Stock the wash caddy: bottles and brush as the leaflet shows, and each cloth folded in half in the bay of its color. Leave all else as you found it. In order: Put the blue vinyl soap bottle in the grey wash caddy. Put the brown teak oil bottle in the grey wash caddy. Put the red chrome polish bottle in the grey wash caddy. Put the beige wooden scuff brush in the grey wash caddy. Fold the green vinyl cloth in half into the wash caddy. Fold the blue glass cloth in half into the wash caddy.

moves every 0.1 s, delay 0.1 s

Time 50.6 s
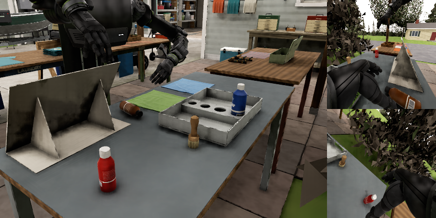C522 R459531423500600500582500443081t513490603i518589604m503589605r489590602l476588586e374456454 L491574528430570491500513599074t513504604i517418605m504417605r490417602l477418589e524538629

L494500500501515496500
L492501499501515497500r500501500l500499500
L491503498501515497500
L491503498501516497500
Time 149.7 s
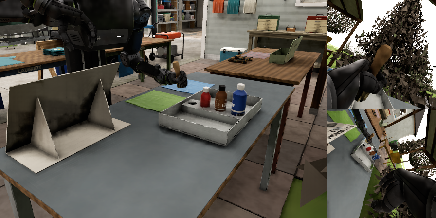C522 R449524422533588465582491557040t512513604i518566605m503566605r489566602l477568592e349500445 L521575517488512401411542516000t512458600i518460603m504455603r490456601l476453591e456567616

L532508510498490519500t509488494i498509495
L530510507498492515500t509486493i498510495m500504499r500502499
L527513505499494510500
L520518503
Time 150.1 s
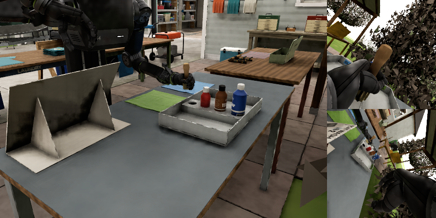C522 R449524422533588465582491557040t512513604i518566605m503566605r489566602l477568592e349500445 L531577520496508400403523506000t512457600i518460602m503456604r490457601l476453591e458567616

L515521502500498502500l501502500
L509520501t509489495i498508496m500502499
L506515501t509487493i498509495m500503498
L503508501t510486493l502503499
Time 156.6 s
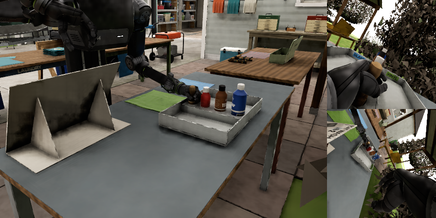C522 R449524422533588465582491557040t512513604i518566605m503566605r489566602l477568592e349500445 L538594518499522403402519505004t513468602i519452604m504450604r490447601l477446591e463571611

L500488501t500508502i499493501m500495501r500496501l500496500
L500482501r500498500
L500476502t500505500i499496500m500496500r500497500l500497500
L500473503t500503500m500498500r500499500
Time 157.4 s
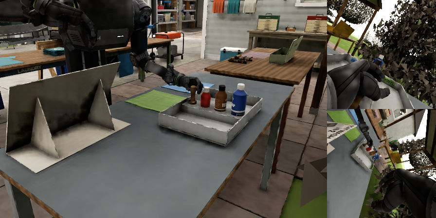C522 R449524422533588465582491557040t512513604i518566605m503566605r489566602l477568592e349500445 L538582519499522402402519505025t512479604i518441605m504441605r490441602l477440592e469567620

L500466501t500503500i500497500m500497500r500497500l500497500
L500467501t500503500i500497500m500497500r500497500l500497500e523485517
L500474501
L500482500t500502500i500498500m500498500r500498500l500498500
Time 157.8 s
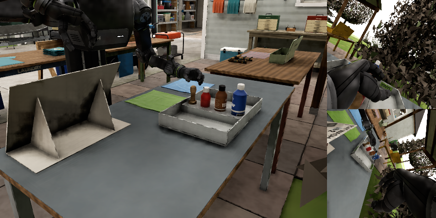C522 R450524422533588465582491557040t512513604i518566605m503566605r489566602l477568592e349500445 L538570519499522402402519505033t512483604i518438605m503438605r490437602l477436592e479561627

L500488501500501499500
L500491501500502498500t500502500m500499500l500499500
L500492502501502498500m500499500r500499500
L500492502501503498500i500499500m500499500r500499500l500499500
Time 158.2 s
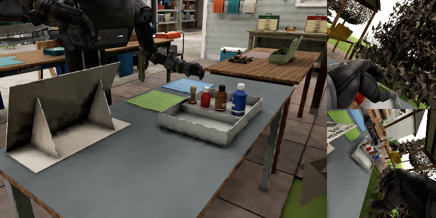C522 R449524422533588465582491557040t512513604i518566605m503566605r489566602l477568592e349500445 L538566519498522402402519506036t512485604i518436605m503436605r490436602l477434592e481559629

L499492503501504497500
L499492504502505496500t501501500i500498500m500499500r500499500l500498500
L498493506502505496500r500499500
L498493506502506495500t500502500m500499500r500499500
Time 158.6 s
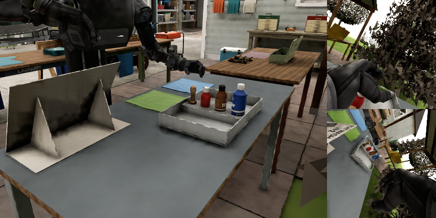C522 R450524422533588465582491557040t512513604i518566605m503566605r489566602l477568592e349500445 L537563519495524403403523511039t513486604i518435605m503435605r490435602l477433592e486555632

L497494507502507495500r500499500
L497495507503507494500i500499500m500499500r500499500l500499500
L497495508503508494500r500499500
L497495508504509493500t500501500m500499500r500499500
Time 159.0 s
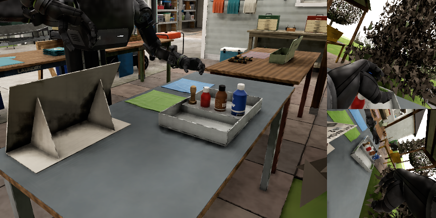C522 R450524422533588465582491557040t512513604i518566605m503566605r489566602l477568592e349500445 L536562521489527404406528519041t513488604i518434605m503434605r490434602l477432592e488551635

L496495508504510492500
L496495508504510492500i500499500m500499500r500499500l500499500
L495495508504511491500
L495495508504511491500t500501500m500499500r500499500
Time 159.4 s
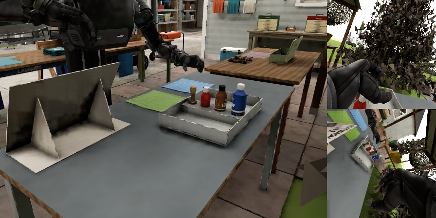C522 R450524422533588465582491557040t512513604i518566605m503566605r489566602l477568592e349500445 L535560524481533408411535530043t512488604i518433605m503433605r490433602l477431592e491546638

L495496509505512490500
L495496509505513490500
L495496510505513489500
L494496510506514489500i500499500l500499500
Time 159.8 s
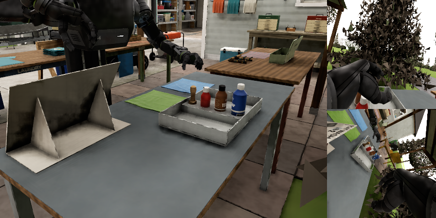C522 R450524422533588465582491557040t512513604i518566605m503566605r489566602l477568592e349500445 L533559526474540412419541542044t512489604i518433605m503432605r490432602l477430592e493542640

L495497511506515488500
L495497511506516488500
L495497511506516488500e506492503
L494497511507516487500t500501500m500499500r500499500e505494502
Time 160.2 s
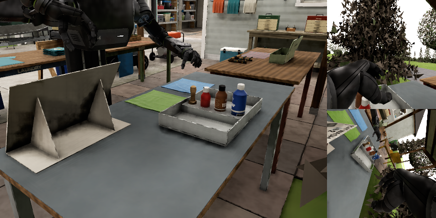C522 R450524422533588465582491557040t512513604i518566605m503566605r489566602l477568592e349500445 L531559530466550420433547558045t512489604i518432605m503432605r490432602l477429592e496538642

L493497512507517486500
L492497513507518486500
L492497513507519486500e507495500
L492497512508518486500e508495499
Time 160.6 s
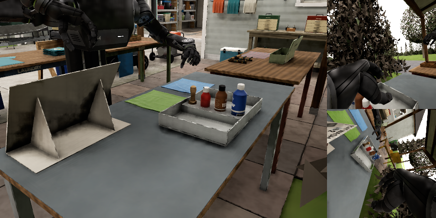C522 R450524422533588465582491557040t512513604i518566605m503566605r489566602l477568592e349500445 L529558534460563433456551574046t512490604i518432605m503431605r490431602l477429592e498535643

L493498511507517487500
L494498510506514488500
L495499508504511492500
L496499505503507494500
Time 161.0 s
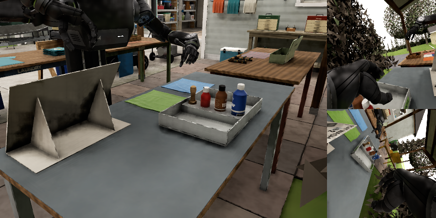C522 R450524422533588465582491557040t512513604i518566605m503566605r489566602l477568592e349500445 L526558538459573446478550584046t512490604i518432605m503431605r490431602l477429592e500533642

L498500503502504497500
hold
hold
hold
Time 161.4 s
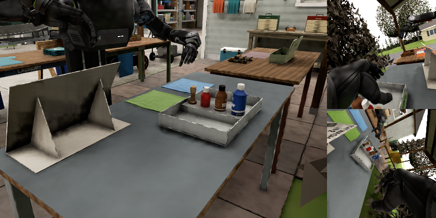C522 R450524422533588465582491557040t512513604i518566605m503566605r489566602l477568592e349500445 L526558539459576450484548586046t512490604i518432605m503431605r490431602l477429592e501533642

hold
B498505501
B494513503
B489522506
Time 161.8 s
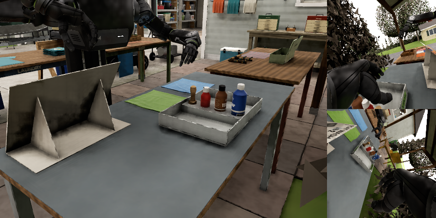C522 R450524423534588466582491557040t512513604i518566605m503566605r489566602l477568592e350500447 L526558540459577450484548586046t512490604i518432605m503431605r490431602l477429592e502533645

L501500505 B484531508
B480540511
B476548512
B473554514
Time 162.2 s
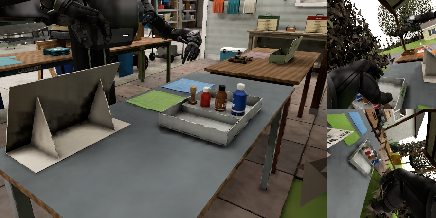C522 R459524442534588467580491559040t512513604i518566605m503566605r489566602l477568592e358500461 L532558560461576449481548586046t512490604i518432605m503431605r490431602l477429592e504533663

B471559515
B469562517
B468564517
B467565517
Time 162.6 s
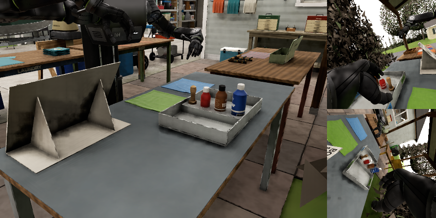C522 R472524466536588468578491562040t512513604i518566605m503566605r489566602l477568592e368500478 L539558587463576447478548585046t512490604i518432605m503431605r490431602l477429592e507533685

B468564517
B469562517
B471558516
B473553514
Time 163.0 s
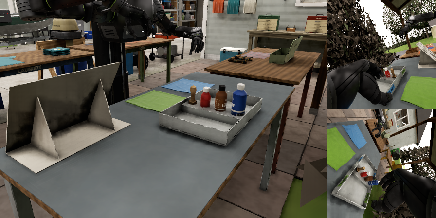C522 R484524496537588469575491566040t512513604i518566605m503566605r489566602l477568592e380500503 L546558621465576445474548584046t512490604i518432605m503431605r490431602l477429592e509533717

B477546512
B481539510
L498499498 B485530508
B489521506
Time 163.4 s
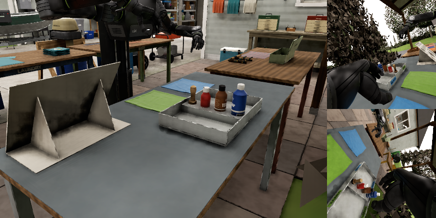C522 R492523518538588471572492569040t512513604i518566605m503566605r489566602l477568592e389500522 L550558644467576444471548583046t512490604i518432605m503431605r490431602l477429592e510533741

B494512503
hold
hold
hold
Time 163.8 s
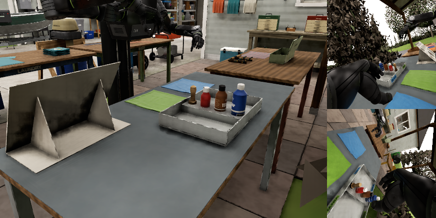C522 R494524523538588471572491569040t512513604i518566605m503566605r489566602l477568592e391500529 L551558650467576444471548583046t512490604i518432605m503431605r490431602l477429592e510533748

hold
hold
hold
R500501502 L498500497
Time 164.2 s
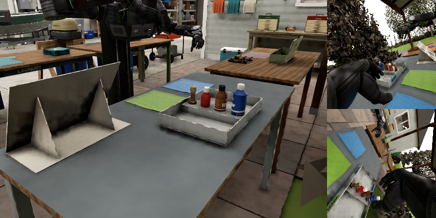C522 R494524522538588471572491569040t512513604i518566605m503566605r489566602l477568592e391500528 L551558649467576444471548583046t512490604i518432605m503431605r490431602l477429592e510533748

R500503502501500501500t500498500i500501500m500501500r500501500l500502500 L496500491501502499500i500499500r500499500l500499500
R502507504501499502500 L491501480502503498500
R503511506502499503500t500498500i500503500m500503500r500503500l500502500 L487502470502505496500t500501500i500499500m500499500r500499500l500499500
R506516509502498504500t500498500 L483504459503506495500e549478489
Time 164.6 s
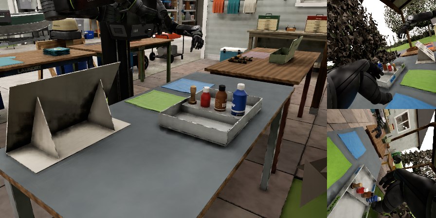C522 R494525523537588472572492569043t512511604i518567605m503567605r489567602l476569592e391500528 L549558645467577446473547584046t512490604i518431605m503431605r489430602l477428592e513532747

R507520510503498505500t500498500m500502500l500502500 L481506453503508494500t500501500i500499500m500499500r500499500l500499500
R507521510503498505500i500502500m500502500r500502500 L480508456504508494500t500501500m500499500
R507520510503498504500m500501500 L482508463504507494500e553477475
R506519511503498504500t500498500m500501500l501501500 L483508468504506494500m500499500e535502474
